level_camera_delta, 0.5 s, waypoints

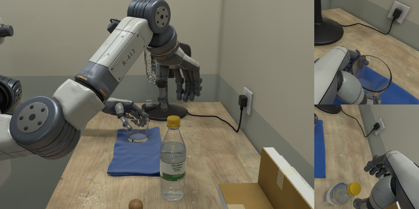R 37 212 645, 3 100 2, 56 -3 83, 61, tips 15 9 125, 21 85 126, 4 85 126, -12 86 122, -27 88 109. L -70 401 957, 61 59 -52, -65 0 -76, 71, tips 16 -5 125, 21 -91 126, 4 -91 125, -13 -88 122, -28 -89 109. Camera 1351, 0 33 95, 100 0 0

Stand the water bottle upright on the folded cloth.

R500500500500500500501t500500500i500500500m500500500r500500500 L500500500500500500525t500516499i500489500m500486500r500485500l500486494
